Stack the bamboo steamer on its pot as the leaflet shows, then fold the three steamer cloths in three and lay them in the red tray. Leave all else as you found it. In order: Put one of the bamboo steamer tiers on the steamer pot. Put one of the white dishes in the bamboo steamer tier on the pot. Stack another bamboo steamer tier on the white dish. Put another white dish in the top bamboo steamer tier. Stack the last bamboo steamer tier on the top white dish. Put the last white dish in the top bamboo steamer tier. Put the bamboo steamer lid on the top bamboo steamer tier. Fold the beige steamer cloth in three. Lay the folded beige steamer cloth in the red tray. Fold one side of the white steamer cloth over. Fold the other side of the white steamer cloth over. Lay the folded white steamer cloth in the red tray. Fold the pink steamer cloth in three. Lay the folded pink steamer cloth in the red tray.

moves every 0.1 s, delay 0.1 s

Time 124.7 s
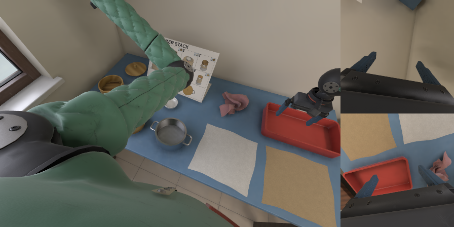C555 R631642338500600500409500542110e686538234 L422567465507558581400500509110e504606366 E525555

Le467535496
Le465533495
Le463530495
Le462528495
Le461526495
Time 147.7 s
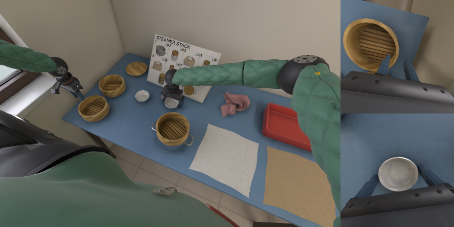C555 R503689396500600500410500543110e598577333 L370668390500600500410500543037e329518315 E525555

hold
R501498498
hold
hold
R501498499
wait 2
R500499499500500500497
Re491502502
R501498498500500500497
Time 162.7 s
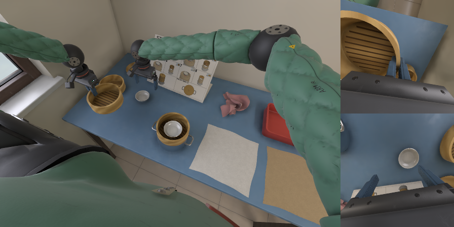C555 R466655403500600500410500543108e570560341 L403646378500600500410500543008e331509313 E525555

hold
hold
hold
R485502508 L513497493
R472507516 L525497488
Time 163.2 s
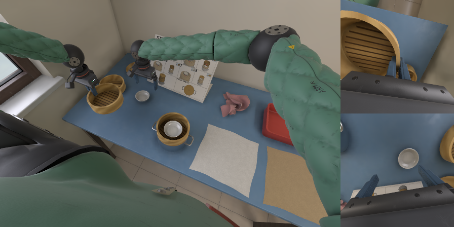C555 R466656403500600500410500543108e571561341 L403646378500600500410500543008e331509313 E525555

R473512513 L529498487
R484515508 L529498487
R494519502e479517497 L531497487
R501521499e484517497 L531497487
R503522497e486520497 L531498485
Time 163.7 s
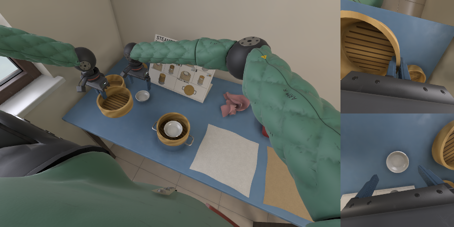C555 R456664409500600500410501543108e557568341 L418646372500600500410500543008e330519316 E525555

R502522496e487521496 L531499483
R500513498 L532499483
R499503498 L534499484
L535500484
R501498499 L537500484
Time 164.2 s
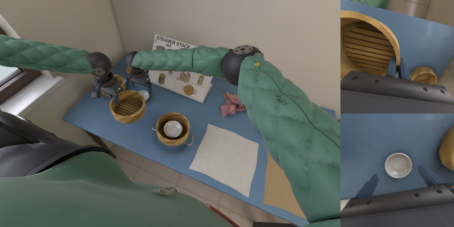C555 R456673408500600500410500543108e555574340 L435646364500600500410500543008e328541321 E525555

L538499486
L539499487
R501498498 L538499487
L538498485
L537497485
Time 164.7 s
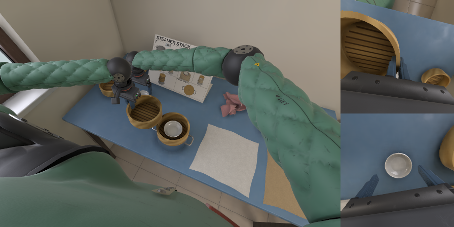C555 R456673408500600500410500543108e555574340 L455646357500600500410500543008e335583325 E525555

L536498485
L534499486
L535500485
L536500484e534528519
L535499485e530512525
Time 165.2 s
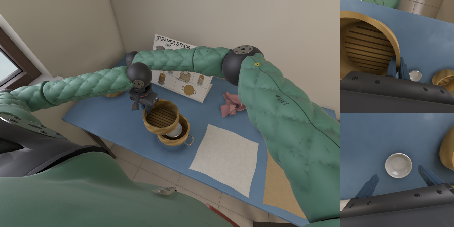C555 R456673408500600500410500543108e554574340 L474646350500600500410500543008e353612332 E525555

L525500490e519501520
L514503494e508498510
L505506496e500498501
L502507498e498499498
L501504499
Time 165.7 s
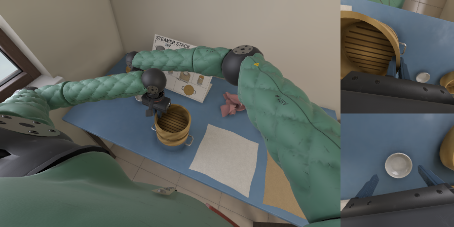C555 R456673408500600500410500543108e554574340 L485648346500600500410500543008e363617341 E525555

hold
hold
hold
L501498498
hold
R501497498 L502498497
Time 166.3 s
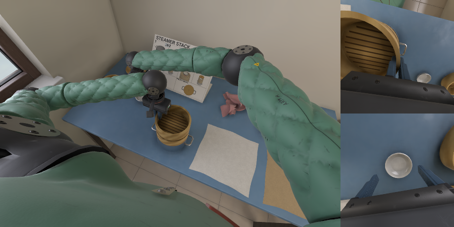C555 R456673408500600500410500543108e554574340 L485650346500600500410500543008e363617340 E525555

hold
hold
L500498499
hold
hold
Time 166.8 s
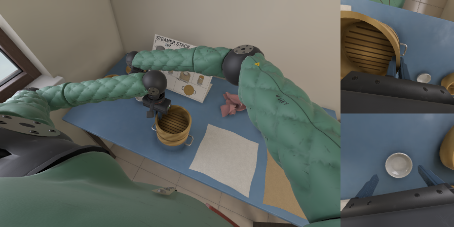C555 R456672408500600500410500543108e554573340 L485649346500600500410500543008e363617341 E525555

L500499499
L499500500
L499500501
L500501500
L501501499
L501502498
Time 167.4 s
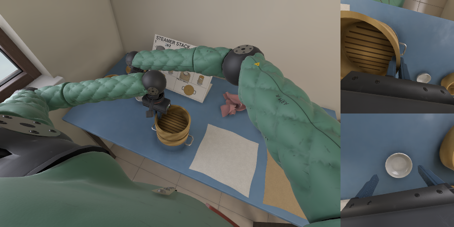C555 R456672408500600500410500543108e554573340 L485650347500600500410500543008e362617340 E525555

L501502498
L501502498
L500502499
L500501499
L500500498
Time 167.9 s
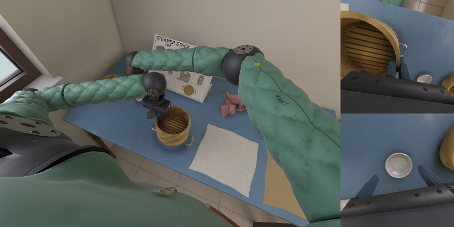C555 R456672408500600500410500543108e554573340 L485652347500600500410500543008e362617340 E525555

hold
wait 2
L501498499
L502499499500500500503
hold
L501499498500500500513
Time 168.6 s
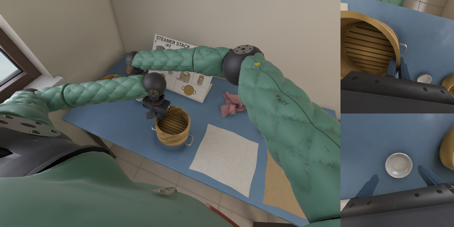C555 R456672408500600500410500543108e554573340 L485653347500600500410500543009e362617339 E525555

hold
L500499499500500500512
hold
hold
L501498498
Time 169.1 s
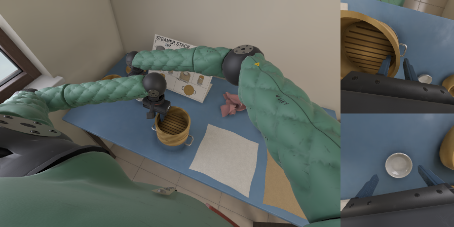C555 R456672408500600500410500543108e554573340 L485653347500600500410500543034e362617339 E525555

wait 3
R500503499 L500484499
R499508499 L499470499
R499509499 L497468500
R500509500 L492473503e489475507
R501508501 L479485508e472463497
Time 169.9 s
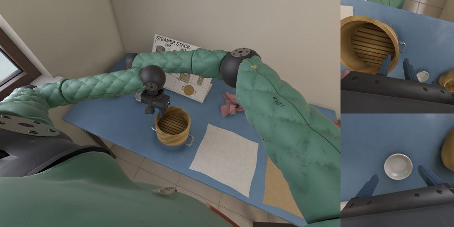C555 R455676408500600500410500543108e553576340 L484643347500600500410500543034e362614342 E525555

R501508500e490519496 L465494514e458454484
R500509499e491524494 L457498517
R501509499e490523494 L455499519500500500504
R501508499e489519495 L457500519
R501509499e487519495 L456500520
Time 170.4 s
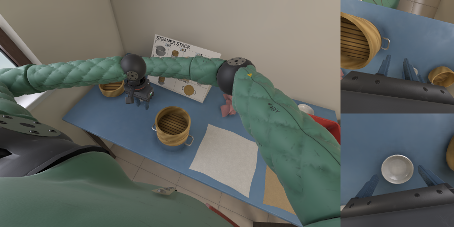C555 R456682409500600500410500543108e552583338 L466640355500600500410500543034e343589334 E525555

R501509499e488519494 L454501521
R501507499e488518494 L455500520
R501508499e487518494 L454500518
R501507498e488516494 L453501517
R500504498 L453500518
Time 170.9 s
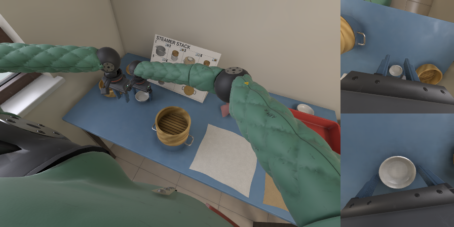C555 R456687410500600500410500543108e552590336 L441641367500600499410500543038e328553322 E525555

L452500520500500500503
L454501521
L455503521
L459504522501500500496
L463504524
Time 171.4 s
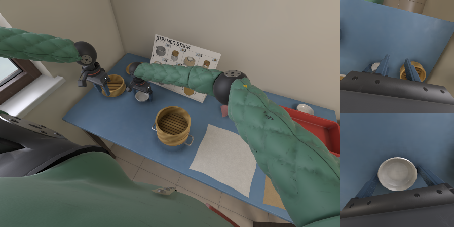C555 R456689410500600500410500543108e551592336 L415643378500600499410501543041e326525313 E525555

L468505527
L474506531
L479509536
L484510539
L489510541
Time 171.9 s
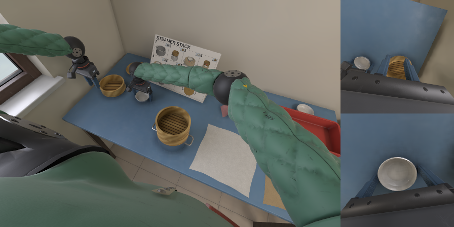C555 R456689410500600500410500543108e552592336 L397648398501600500410501543037e326530314 E525555

R501498498 L493511542
L493511542
L491511543
L490511542
L489511542
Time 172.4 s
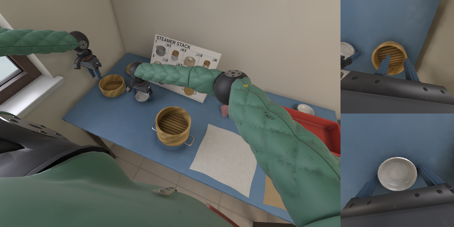C555 R456689409500600500410500543108e552592335 L392654419501600500410501543037e328549321 E525555

L490514534
L492519524
L496522513
L500522502
L501513498
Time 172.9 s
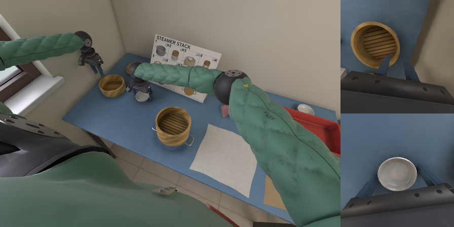C555 R456689409500600500410500543108e552592335 L387664435501600499410501543037e333570326 E525555

hold
hold
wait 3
L500498499
hold
L500498499
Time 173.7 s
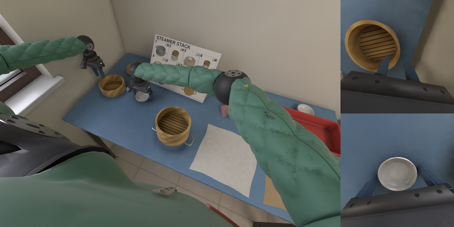C555 R456689409500600500410500543108e552592335 L387668436500600500410500543037e334572327 E525555

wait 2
R501498499500500500497
R501498499500500500497
R500498498
R500498498501500500497
hold
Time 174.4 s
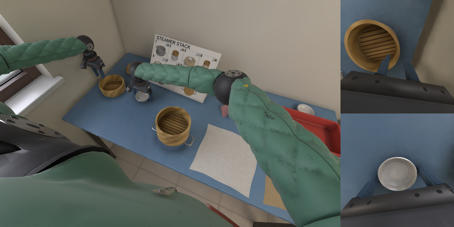C555 R456689409500600500410500543102e552592335 L387669436500600500410500543037e334572327 E525555

R501498499500500500497
hold
R501498498500500500497
hold
R501498499500500500497
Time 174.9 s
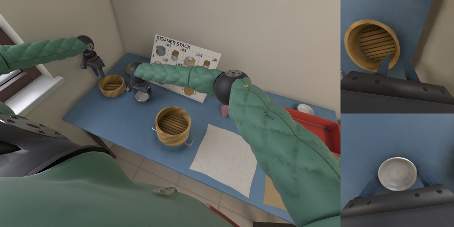C555 R456689409500600500410500543096e552592335 L387669436500600500410500543037e334572327 E525555

R500498499
R500498498500500500497
hold
R501498499500500500497
hold
